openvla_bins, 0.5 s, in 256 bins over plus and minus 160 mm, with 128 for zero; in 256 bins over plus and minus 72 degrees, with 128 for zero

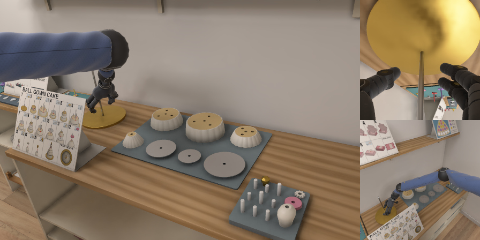R -406 -79 1681, -28 49 83, -79 37 -49, 74, tips 0 -49 176, 15 47 178, -15 47 178. Base. Camera 788, -10 -87 -49

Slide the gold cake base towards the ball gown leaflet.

115 139 146 128 128 128 78 128 136 127 128 121 127 128 121 127 128 128 128
